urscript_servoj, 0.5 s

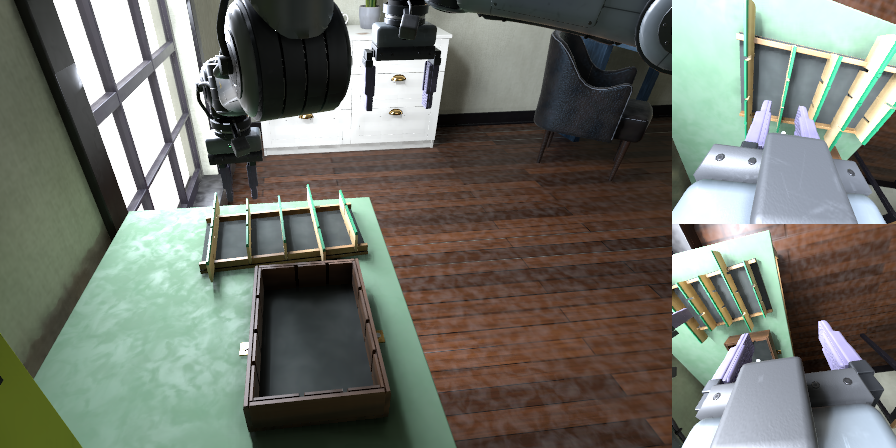R joints 10 -9 -42 89 1 -103 42, 386 69 293, 0 0 -100, 0 -100 0, 94. L joints 1 0 18 77 1 -78 -15, 401 362 120, 0 0 -100, 7 -100 0, 36. Torso joints 693. Camera -300 254 518, 82 -9 -57, -11 -99 0
servoj([0.1755, -0.1541, -0.7310, 1.5572, 0.0151, -1.7903, 0.7296]) # right
rq_move(0) # right
servoj([0.0101, 0.0005, 0.3088, 1.3418, 0.0238, -1.3544, -0.2627]) # left
rq_move(158) # left
set_torso([0.693])

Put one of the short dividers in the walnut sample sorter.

servoj([0.1750, -0.1545, -0.7302, 1.5574, 0.0150, -1.7903, 0.7290]) # right
servoj([0.0151, 0.0014, 0.2998, 1.3207, 0.0279, -1.3376, -0.2579]) # left
rq_move(168) # left
